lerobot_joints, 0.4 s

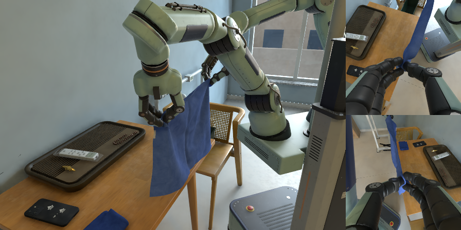R joints -71 38 5 90 21 50 12, 114 436 1097, -36 61 -71, 86 50 0, 0, tips 0 -9 178, 15 8 179, -15 8 179. L joints 126 24 -12 48 -42 165 -133, -165 716 1097, 44 -16 -88, -34 -94 0, 0, tips 0 9 177, 15 -11 178, -15 -9 178. Torso joints 399. Camera -782 873 1384, 87 -26 -41, -30 -95 -4
{"right_j1.pos": -71.4, "right_j2.pos": 38.4, "right_j3.pos": 4.8, "right_j4.pos": 90.0, "right_j5.pos": 21.3, "right_j6.pos": 49.9, "right_j7.pos": 11.7, "right_grip.pos": 0, "right_thumb_x.pos": 0.0, "right_thumb_y.pos": -8.8, "right_thumb_z.pos": 177.8, "right_index_x.pos": 15.2, "right_index_y.pos": 8.3, "right_index_z.pos": 179.1, "right_middle_x.pos": -15.2, "right_middle_y.pos": 7.7, "right_middle_z.pos": 178.9, "left_j1.pos": 125.6, "left_j2.pos": 24.0, "left_j3.pos": -11.9, "left_j4.pos": 47.8, "left_j5.pos": -41.9, "left_j6.pos": 165.0, "left_j7.pos": -133.2, "left_grip.pos": 0, "left_thumb_x.pos": 0.0, "left_thumb_y.pos": 9.4, "left_thumb_z.pos": 177.2, "left_index_x.pos": 15.2, "left_index_y.pos": -10.5, "left_index_z.pos": 178.4, "left_middle_x.pos": -15.2, "left_middle_y.pos": -9.3, "left_middle_z.pos": 178.4, "t1.pos": 399.2}

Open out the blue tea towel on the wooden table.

{"right_j1.pos": -71.4, "right_j2.pos": 38.4, "right_j3.pos": 4.8, "right_j4.pos": 90.0, "right_j5.pos": 21.3, "right_j6.pos": 49.9, "right_j7.pos": 11.7, "right_grip.pos": 0, "right_thumb_x.pos": 0.0, "right_thumb_y.pos": 4.4, "right_thumb_z.pos": 172.0, "right_index_x.pos": 15.2, "right_index_y.pos": -3.0, "right_index_z.pos": 174.4, "right_middle_x.pos": -15.2, "right_middle_y.pos": -2.8, "right_middle_z.pos": 174.3, "left_j1.pos": 125.6, "left_j2.pos": 24.0, "left_j3.pos": -11.8, "left_j4.pos": 47.8, "left_j5.pos": -42.0, "left_j6.pos": 165.0, "left_j7.pos": -133.2, "left_grip.pos": 0, "left_thumb_x.pos": 0.0, "left_thumb_y.pos": -0.4, "left_thumb_z.pos": 173.2, "left_index_x.pos": 15.2, "left_index_y.pos": -3.8, "left_index_z.pos": 175.5, "left_middle_x.pos": -15.2, "left_middle_y.pos": -1.3, "left_middle_z.pos": 175.1, "t1.pos": 399.2}
